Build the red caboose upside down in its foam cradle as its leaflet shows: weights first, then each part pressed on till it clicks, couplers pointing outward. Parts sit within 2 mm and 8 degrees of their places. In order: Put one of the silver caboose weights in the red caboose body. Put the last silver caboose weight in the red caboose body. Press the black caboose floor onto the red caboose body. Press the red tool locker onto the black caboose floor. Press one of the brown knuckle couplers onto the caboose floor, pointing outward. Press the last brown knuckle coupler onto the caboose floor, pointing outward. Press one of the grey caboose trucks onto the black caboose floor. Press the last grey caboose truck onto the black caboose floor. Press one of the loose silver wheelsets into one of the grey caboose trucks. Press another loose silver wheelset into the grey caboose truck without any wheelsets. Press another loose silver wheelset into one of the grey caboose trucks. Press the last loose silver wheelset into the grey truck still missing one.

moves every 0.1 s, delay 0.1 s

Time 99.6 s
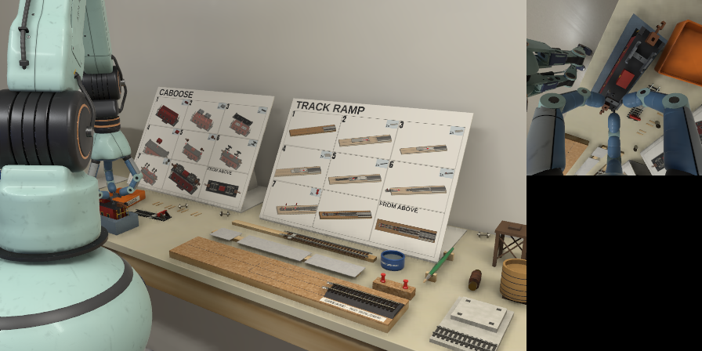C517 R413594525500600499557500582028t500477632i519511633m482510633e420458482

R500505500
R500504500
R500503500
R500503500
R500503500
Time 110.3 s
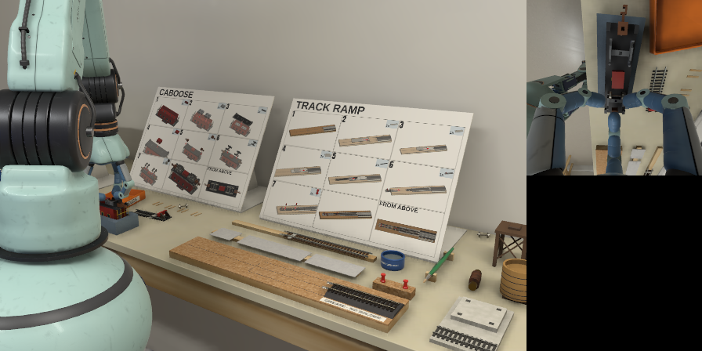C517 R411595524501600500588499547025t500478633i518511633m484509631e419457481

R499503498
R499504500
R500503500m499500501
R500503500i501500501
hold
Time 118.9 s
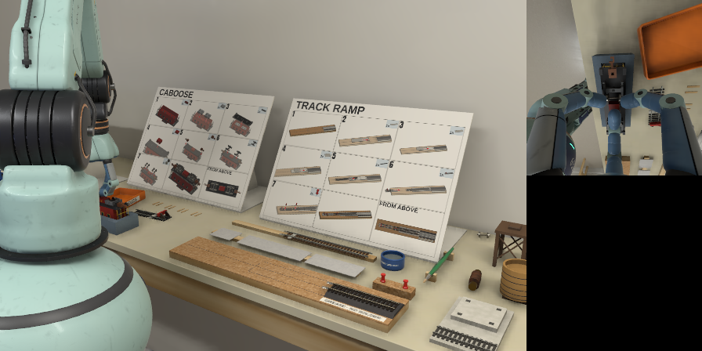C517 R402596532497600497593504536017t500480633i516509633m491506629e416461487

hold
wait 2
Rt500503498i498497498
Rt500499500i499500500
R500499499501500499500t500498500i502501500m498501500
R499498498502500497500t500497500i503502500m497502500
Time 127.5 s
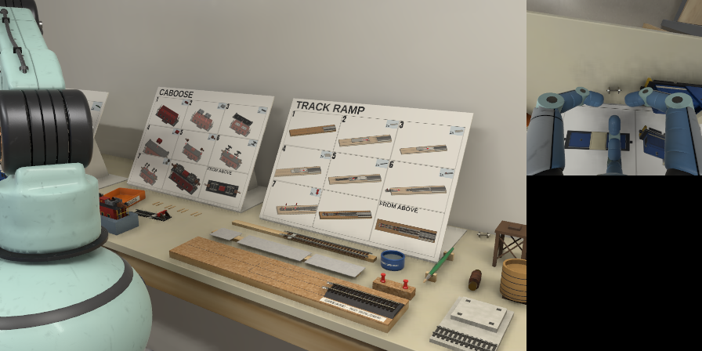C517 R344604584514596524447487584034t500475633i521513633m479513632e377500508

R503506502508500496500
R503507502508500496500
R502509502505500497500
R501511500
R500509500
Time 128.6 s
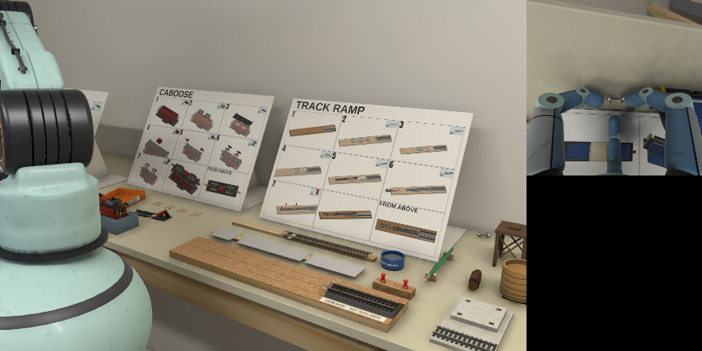C517 R345610585519592534446481582032t500477633i521512633m479512632e375502507

Rt500505500i496497500m504497500
Rt500504500i495498500m504498500
Ri496498500m503498500
Rt500499500i499500500m501500500
Rt500501498i497498498m504498498
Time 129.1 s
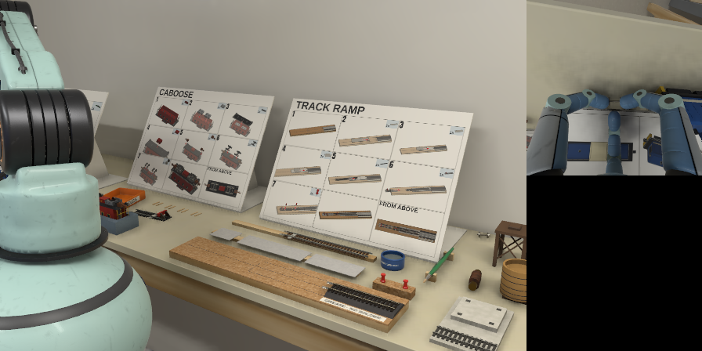C517 R345610585519592534446481582018t500483633i515509633m486508632e375502507

Rt500499500i500499500m500500501
Rt500502499i497498498m502498499
Rt500504498i495497497m504497497
Rt500504498
Rt500499502i502501502m499501502
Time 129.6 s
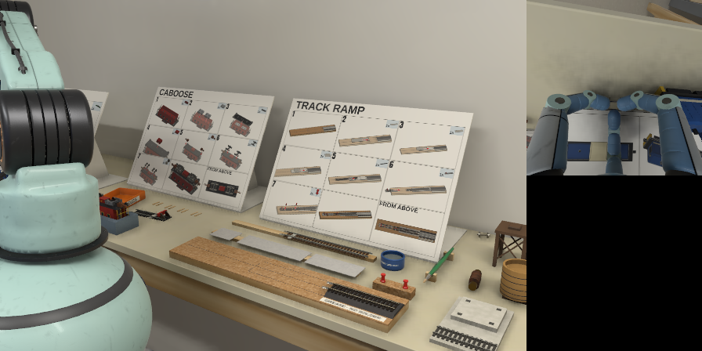C517 R345610585519592534446481582009t500486630i510505630m490505630e375502507

Rt500499502m497502503
R500497500t500499502
R500494500m498501501
R500489500
R500487500
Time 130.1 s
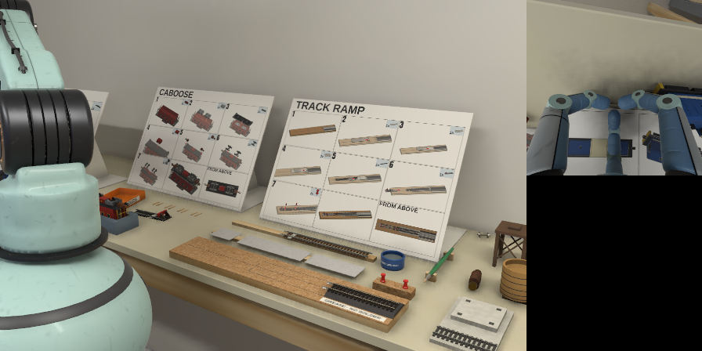C517 R345607585519592534446481582015t500485633i513507633m487507633e375500507

R500491500
hold
hold
hold
hold
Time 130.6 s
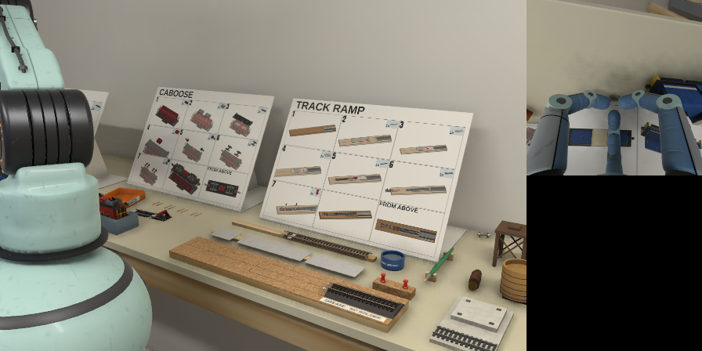C517 R345605585519592534446481582015t500485633i513507633m487507633e375499506

R500494500t500490500i508505500m492505500
R500490500
R500495501501500500500m493504500
R499502501
hold
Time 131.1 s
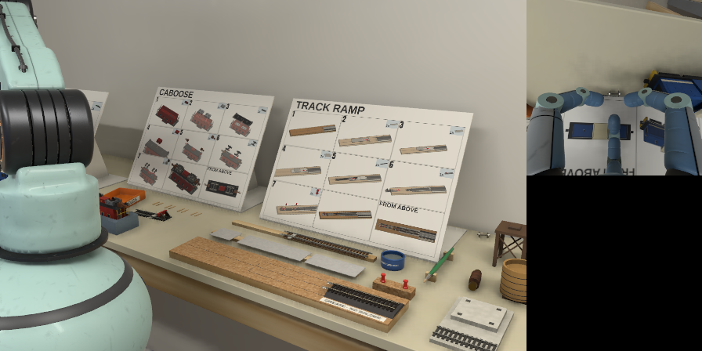C517 R345603586519592535446480582033t500475633i521512633m479512633e376498506

hold
hold
R502496501497492501500t500502500i499500500m501500500
R503493502493482502500t500505498i496498498m504498498
R507494503491476502500t500501500i499500500m501500500
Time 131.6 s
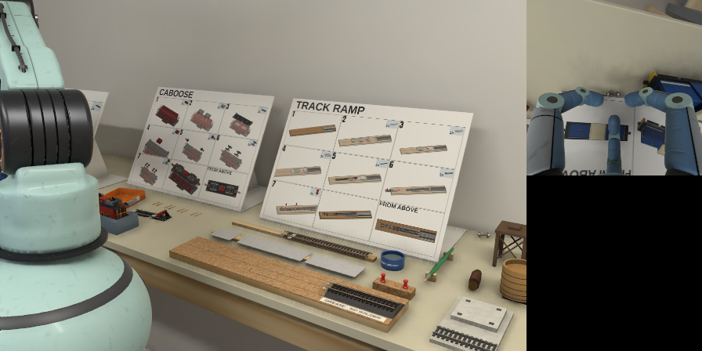C517 R345602586512594531433485572029t500478632i519512632m480512632e378496506

R510498505489472501500t500502499i498498499m503498499
R510501506488469500500t500499501i501500501m500500501
R508505506488469499500
R506507505490473498500
R504507503492479497500
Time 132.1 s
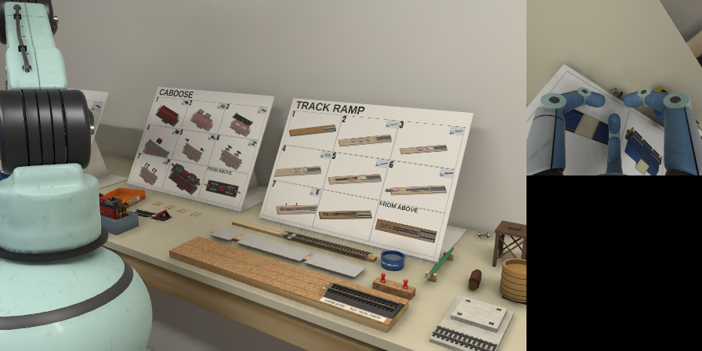C517 R349603588501599516406496534030t500477633i520511633m481511633e385500512

R502504501495488498500
hold
hold
hold
Rt500510505i493496502m507496502
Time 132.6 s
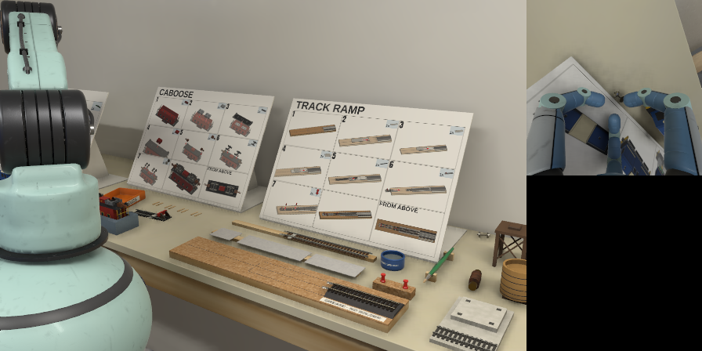C517 R350604588502599511403499524030t500477633i520511633m481511633e385503513

Rt500512503
Rt500518494i493496502m507496502
Rt500520489i493496502m507496502
Rt500519487i493496501m507496501
Rt500518486i493496501m507496501
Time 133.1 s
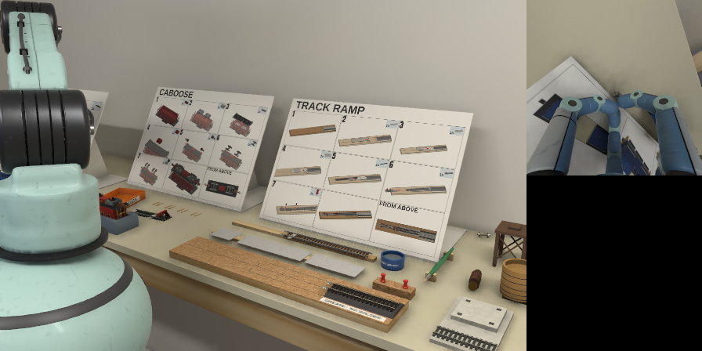C517 R350604588502599511403499524003t500503627i511506637m489506637e385503513

Rt500516484i495497502m504497502
Rt500514485i498499503m501499503
Rt500513486i501501504m498501504
Rt500509489i503502504m497502504
Rt500505494i504502504m497502504
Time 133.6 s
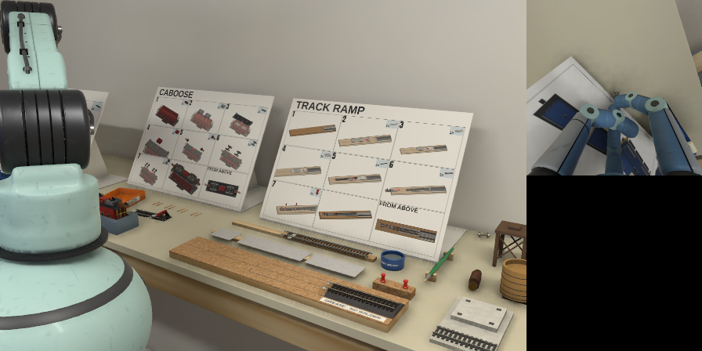C517 R350604588502599511403499524015t500526603i509505642m491505642e385503513

Rt500502498i504502504m496502504
R500501500t500501500i503502503m497502503
R499503500500499501500t500501501i502502502
R499506501500498501500
R499508501
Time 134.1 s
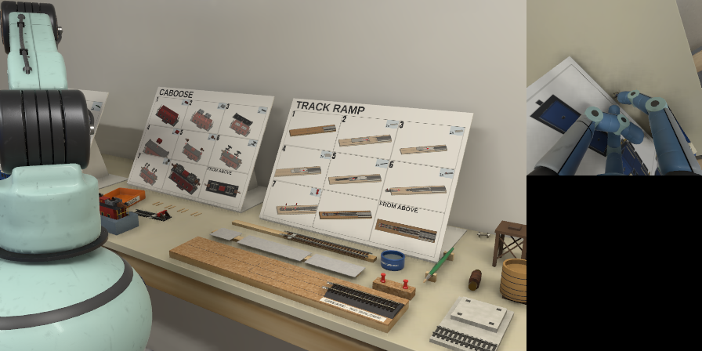C517 R349606588501599511403498523023t500528602i513508646m487507646e385503513

R500507500t500499498
R500505500m499500501
Rm497500502
R500502501m495500503
Rm493499503
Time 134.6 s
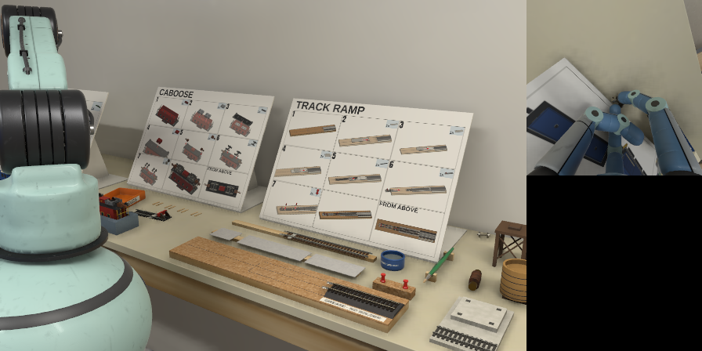C517 R349608588501599511403498522022t500528600i513508646m488508647e384505514

Rm492499503
Rt500501501
Rt500501502m496501500
Rm499502498
R500501500m501504497
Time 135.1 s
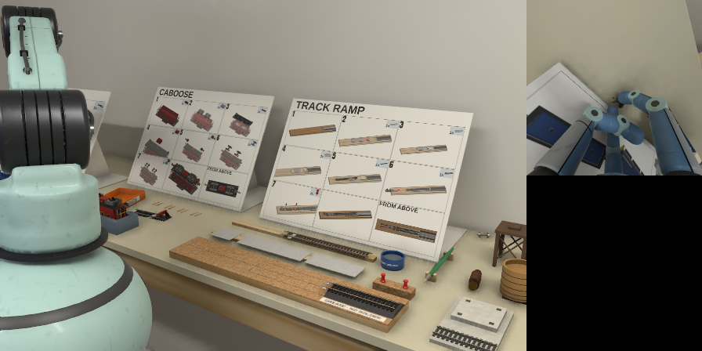C517 R349608589501599511403498522025t500528602i513508646m483507648e384505514

R500501499499501500500m504503497
R499502498497503500500m504500499
R498502497496506500500m502498501
R497502496496509500500
R496500493497511499500i501500501
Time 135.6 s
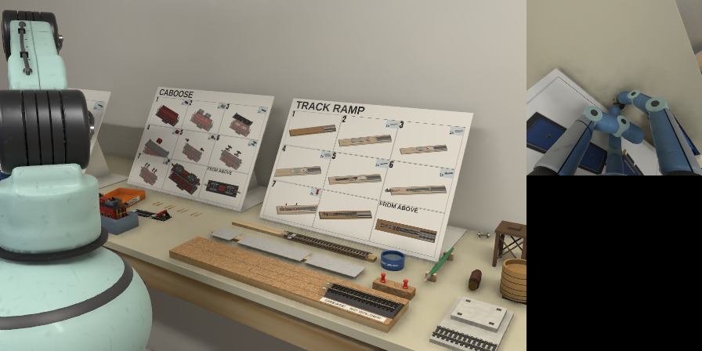C517 R348609587501600506405499531024t500528602i513508646m487508646e384508514

R495500490498512499500
R494500488
R494501486499502500500i502500501
R494500485i503501502
R494501485
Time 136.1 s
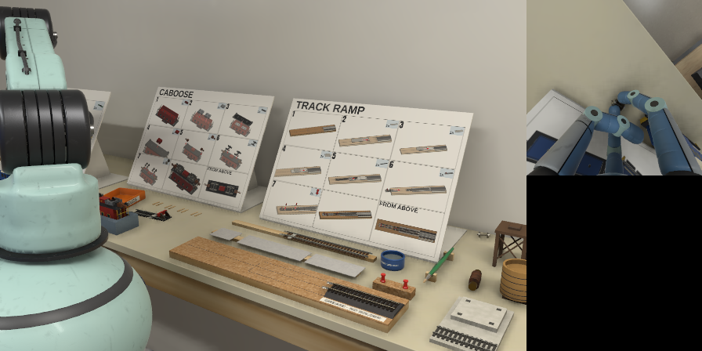C517 R346609580503600504409501541023t500529602i513507646m487508646e382504512

R494501487500500500500i504501502
R495501489i505502502
R497501492i506503502
R498501495i507503502
Ri508503502
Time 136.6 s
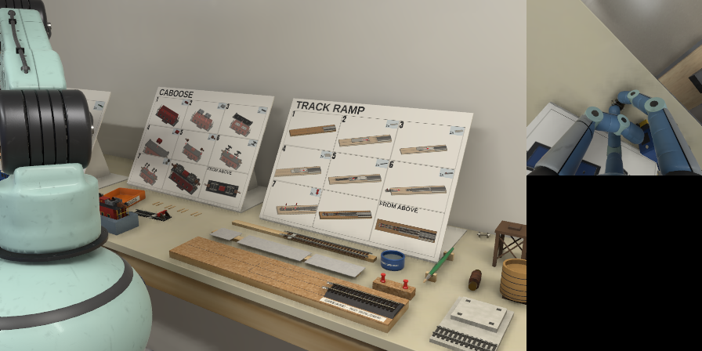C517 R344609575503600504409501541024t500529602i513508647m487508646e380501510

Ri507503502
R500499500
R500497501i504502502
R500493501i500500501
R500489501i496498499
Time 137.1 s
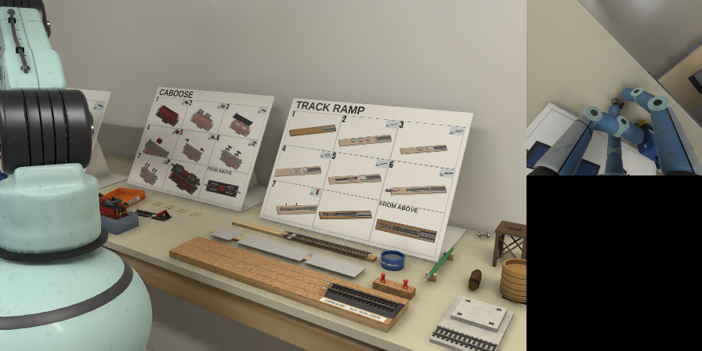C517 R343607575503600504409501541027t500529602i519510649m487508646e381500510

R500488501i495498498
R500489500
R500494500
R500498500
hold
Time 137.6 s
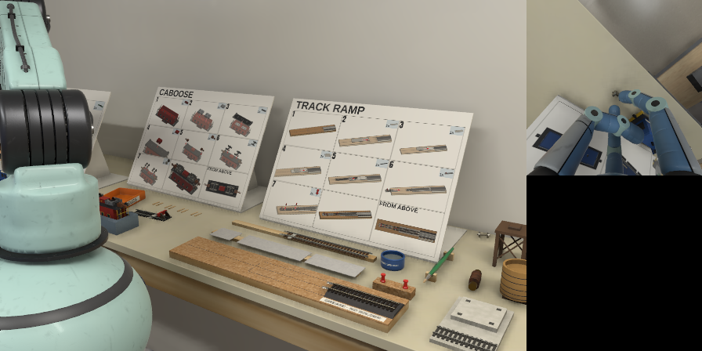C517 R343603575503600504409501541024t500529602i514508647m487508646e381497509

hold
R500497500500504500500t500489515i491495489m508495489
R500495501500510500500t500463528i503502490m496502490
R500496504499520501500t500450527i511506490m488507490
R501499506499528502500t500464514i513507494m487507494
R502503507499533502500t500480505
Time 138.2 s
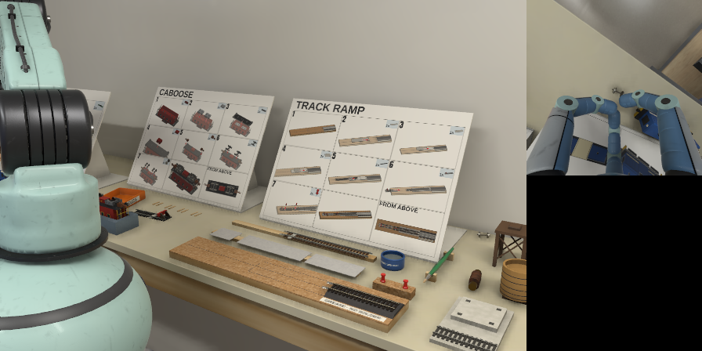C517 R344601577503600502424500565024t500483632i519511634m481511634e381498509

R501506507499534502500t500492502
R500508504499529502500t500496500m499501500
R500508502500522502500
R500504501500513501500
hold
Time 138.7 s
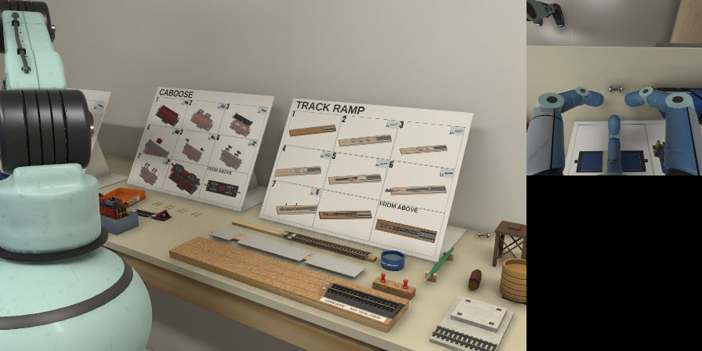C517 R344605579500600500462500593034t500475633i522512633m479512632e382502511

R500500500
hold
R500501500
R500506500500498500500
R500512501500496500500
R500514501
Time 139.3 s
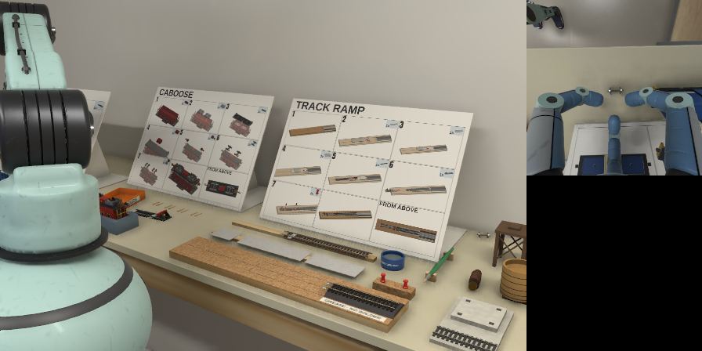C517 R344607579501600500460500591034t500475633i522512633m479512633e382504512

R500512500
R501507500
hold
R500500500
hold
Rt500506500i496498500m504498500
hold
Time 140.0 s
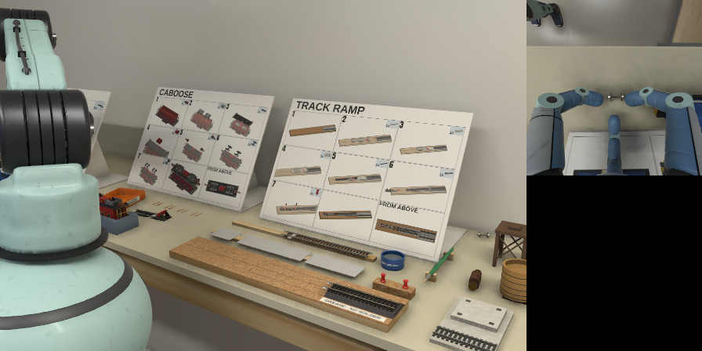C517 R344611579500600500459500591034t500475633i522512632m479512633e381506513

Rt500505500i496498500m504497500
Rt500503500i496498500m504497500
Rt500503500i496498500m504497500
Rt500499500i499500500m501500500
Rt500501498i497498497m502499498
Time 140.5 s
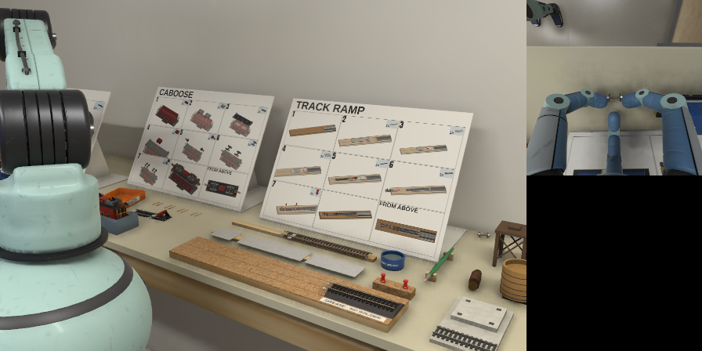C517 R344611579500600500459500591021t500481633i517510633m485508633e381506513

Rt500502497i495496496m504498497
hold
Rt500504498m504498498
Rt500505498i496495498
R500497500
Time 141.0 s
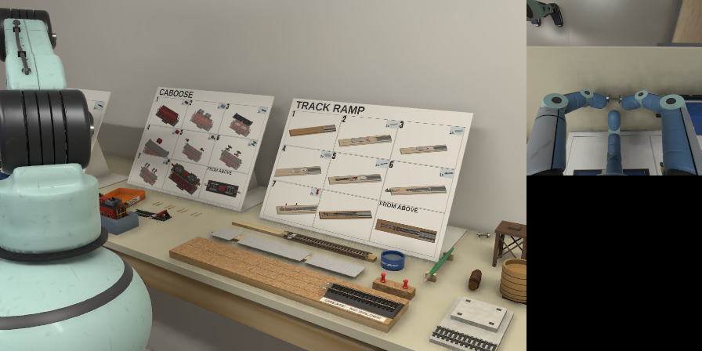C517 R344611579500600500459500591018t500481632i515511632m489506630e381506513

R500494500
R500490500
R500487500
R500490500
hold
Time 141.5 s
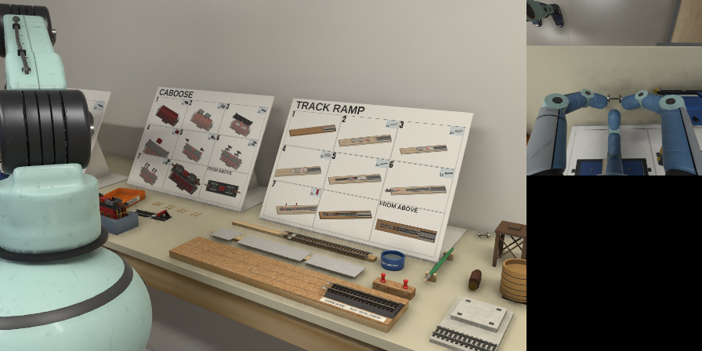C517 R344606579500600501459500591017t500481632i515511633m490506629e382503512

Ri497493496
hold
R500499500499499500500
R501495499500497500500
R504489497501494500500
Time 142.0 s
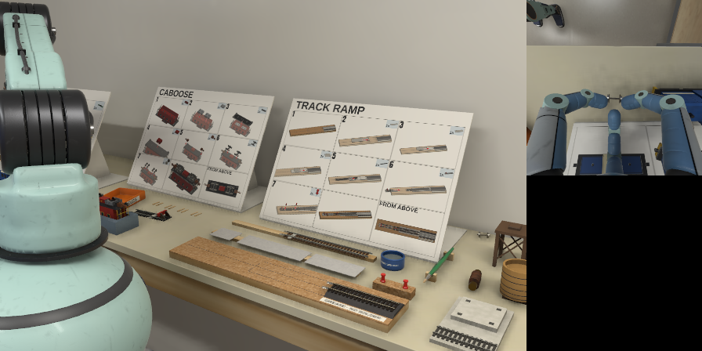C517 R344605579500600500458501591017t500481633i515511633m490506629e382503512

R510484491501490500500
R517481485500485500500
R526481479499478500500
R532484474499473500500
R535486470500469500500
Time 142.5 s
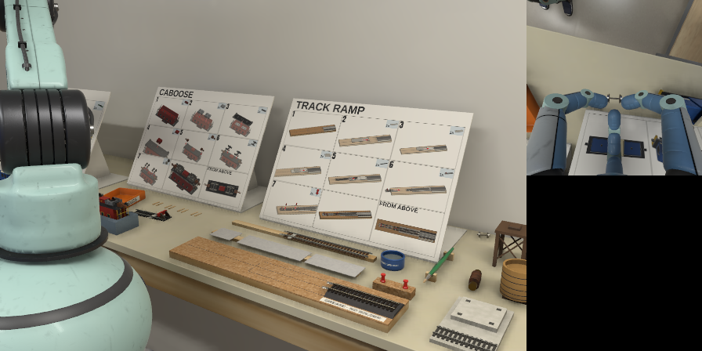C517 R353597571500600501433499574017t500481633i515511633m490506629e390486505

R536488469500467500500
R538489469499466499500
R538491469499466499500
R537493468499466499500
R537494468499467499500
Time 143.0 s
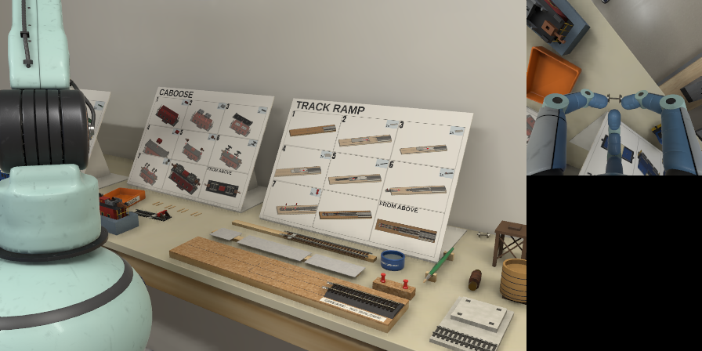C517 R374591554499600501402499520017t500481633i515511633m490506629e402469494

R536496470499470499500
R532498474499474499500
R527502478499479500500
R521506482499485500500
R513509489500490499500
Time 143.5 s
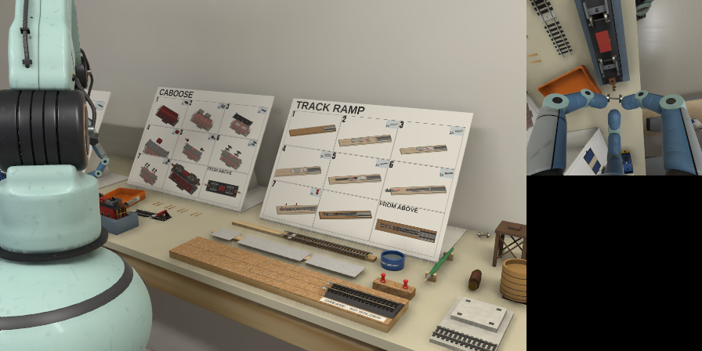C517 R391590540499600499404499472017t500481633i515511633m490506629e411461487

R506509495500494499500i497492497
R502506498
R501502500
hold
hold
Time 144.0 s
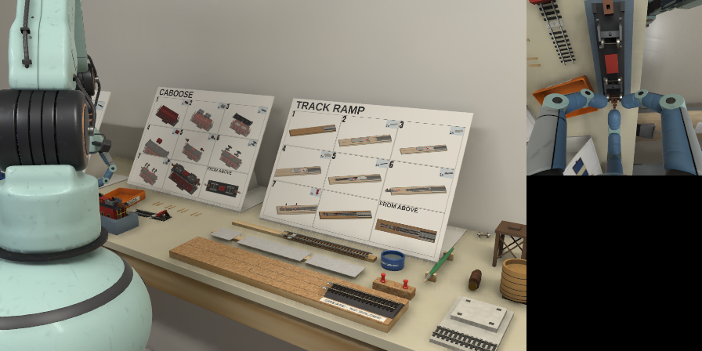C517 R394593538500600499407499464017t500481633i516510633m490506629e411462488

R499500500500499500500
R500502500500498500500
R501504501500497500500
R501504501
R500504500
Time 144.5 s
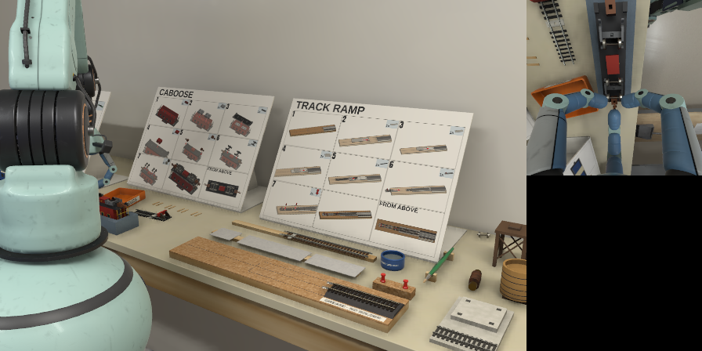C517 R394595538500600499408499461017t500481633i517510633m490506629e411463489

R499503500
R499503500
R500500500
hold
Rt500504498i494493495
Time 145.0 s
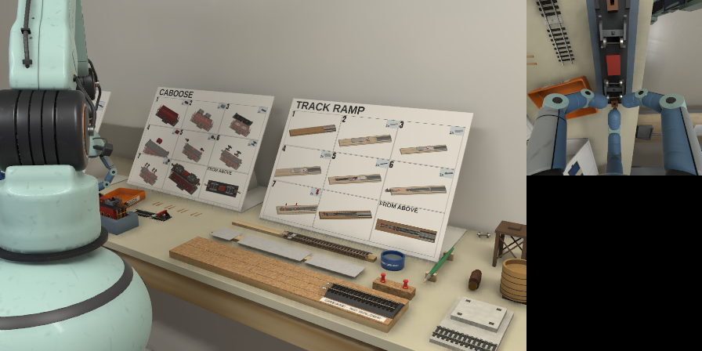C517 R394595538500600499408499461017t500481633i517510634m490506629e411463489

hold
hold
hold
R500499500
hold
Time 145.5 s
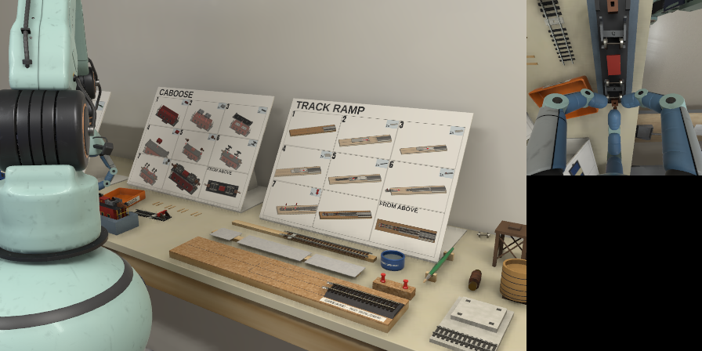C517 R394595538500600499408499461017t500481633i517510634m490506629e411463489

R500498500500501501500
R501499500499503501500
R501500500499504501500
R500501500
R500502500
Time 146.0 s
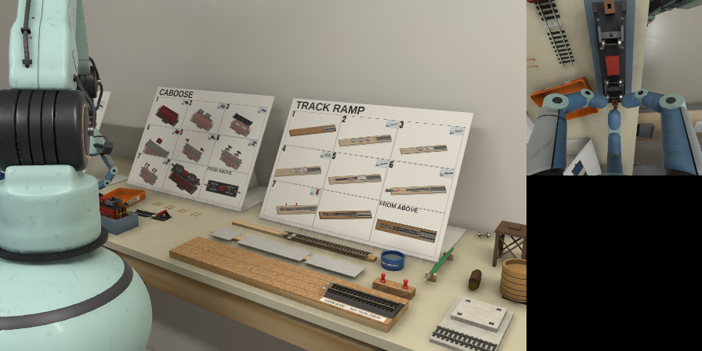C517 R394595538498600498406498465017t500481633i517510633m490506629e411463489

R499503500
R499503501
R499502501
R499502501
R500502500
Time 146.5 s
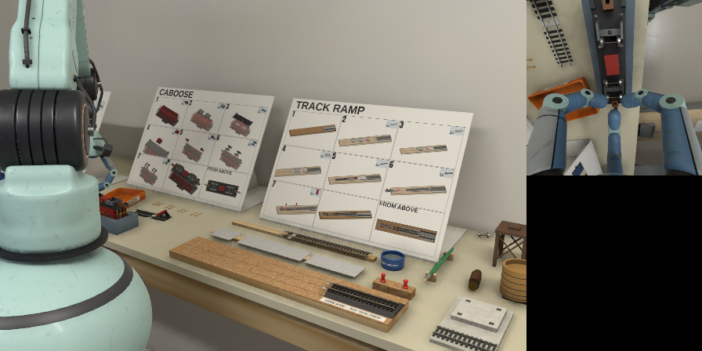C517 R394596538498600498406498465017t500481633i517510633m490506629e411464490

R500502500
R500502500
R500500500
hold
hold
hold
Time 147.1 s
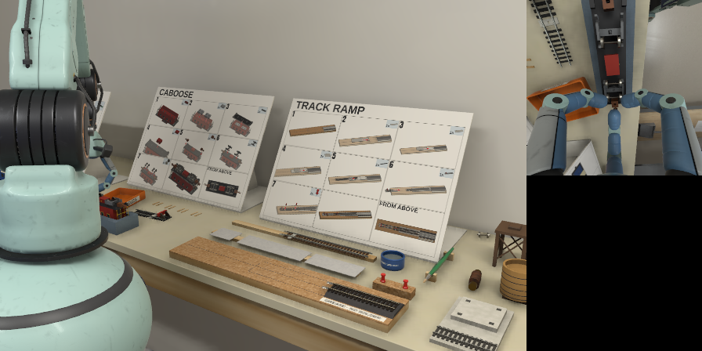C517 R394596538498600498406498465017t500481633i517510633m490506629e411464490

hold
Rt500504498i494494495
Rt500503498i495495496
Rt500501499i498498498
Rt500499500i501500500m499500500
Rt500497500i503502500m497502500
hold
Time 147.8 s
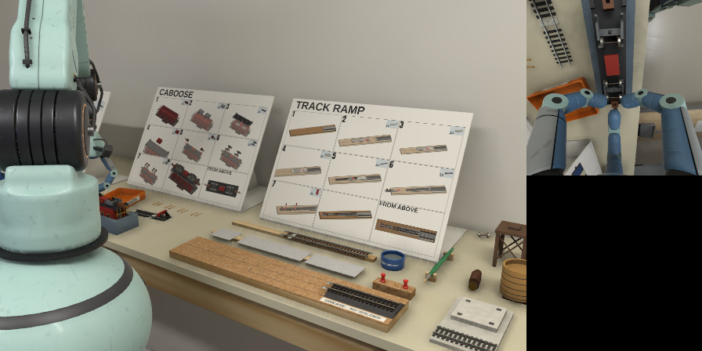C517 R394596538498600498406498465018t500480633i517510633m490506629e411464490

Rt500499500i501501500m495503501
Rm495503503
R500498500501500499500
R500497501501501498500
R502498502501501498500m498501501
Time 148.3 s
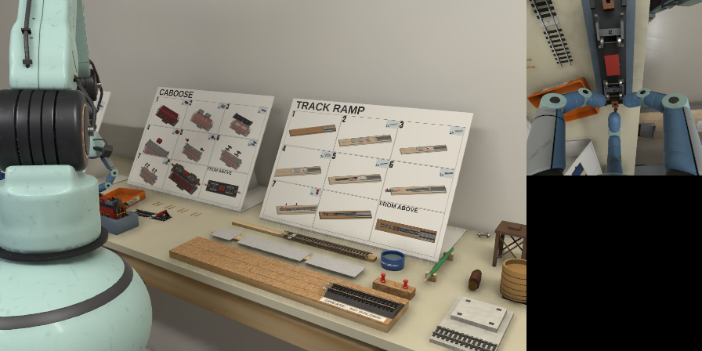C517 R394596538499600499406499465026t500478633i519511633m484510632e411463490

R504499503t500501500
R504500503
R502502502
R500503501
R500504500
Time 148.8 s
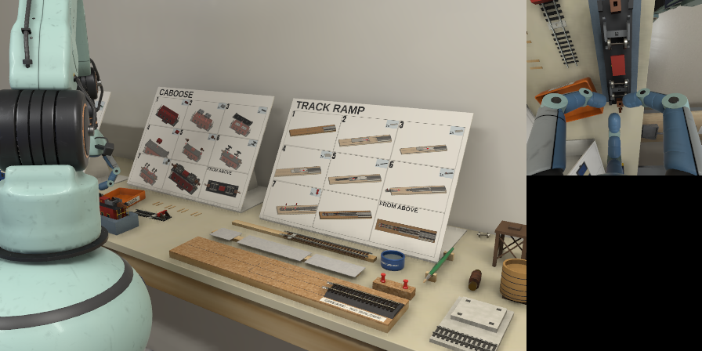C517 R395596539500600500406500466026t500479633i518511633m482510632e411464490

R500504500
R500503500
hold
hold
R502495500500501500500t500496500i505502502m496502500
R506489499500502500500i505503502
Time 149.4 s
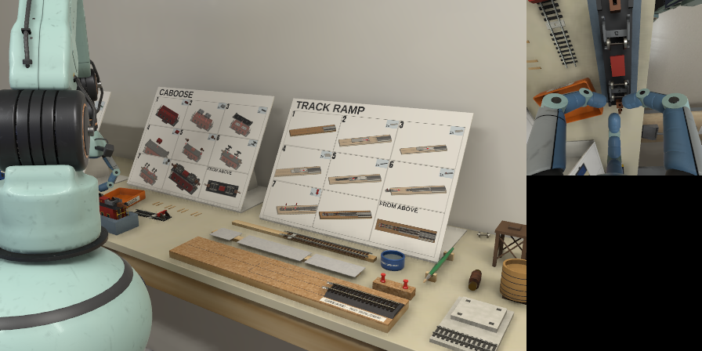C517 R396596539501600500406500467028t500478633i519511632m481511632e411464490

R516486496500505500500
R527486493500508500500i501501500
R537487491500511500500
R544488489500513500500
R548488489500515499500
